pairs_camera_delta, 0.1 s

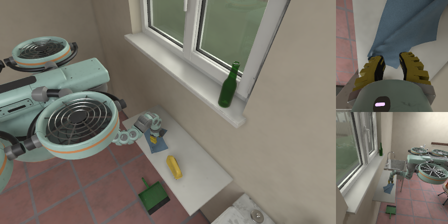R -75 171 1257, 2 66 75, 52 -65 56, 34. Camera 1961, 2 -70 -71

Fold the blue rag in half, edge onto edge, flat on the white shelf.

position x=+12 y=-23 z=+19 rotation rx=+0.5 ry=+6.9 rz=+7.3 grip=-2
